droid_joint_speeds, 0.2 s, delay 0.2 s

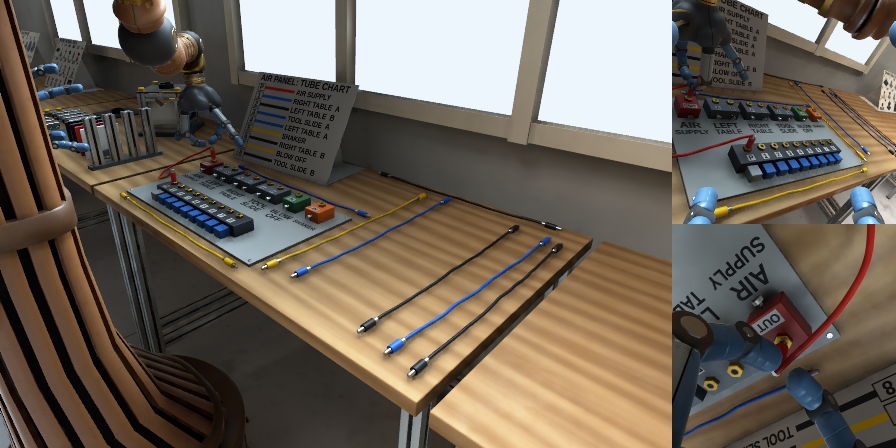R joints -59 28 9 60 -8 -92 43, 472 264 89, 2 -10 -99, 99 16 0, 13, tips 0 -16 163, 144 0 159, 0 16 163, -146 0 158. L joints 13 -56 33 98 126 -90 33, 123 298 244, 84 -55 2, -19 -26 95, 195, tips 0 110 179, 110 0 179, 0 -109 179, -109 0 179. Torso joints 622. Camera -220 -1006 505, 63 64 -44, 72 -70 0

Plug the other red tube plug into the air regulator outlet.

[0.04, -0.08, 0.03, 0.15, 0.10, 0.03, -0.15, 0.99, 0.000, 0.000, 0.000, 0.000, 0.000, 0.000, 0.000, 0.000, 0.000, 0.000, 0.000, 0.000, 0.00, 0.00, 0.00, 0.00, 0.00, 0.00, 0.00, 0.00, 0.000, 0.000, 0.000, 0.000, 0.000, 0.000, 0.000, 0.000, 0.000, 0.000, 0.000, 0.000, 0.000]
